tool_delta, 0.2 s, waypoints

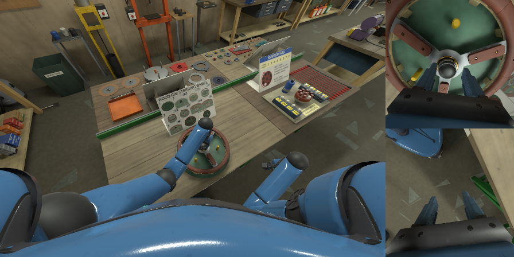R 431 743 183, 0 100 0, -9 0 100, 58. L 64 752 376, 0 100 0, -86 0 51, 58. Base. Camera 848, 0 83 55, 100 0 0

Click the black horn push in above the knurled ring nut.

R500500500 L529521494 B500500500
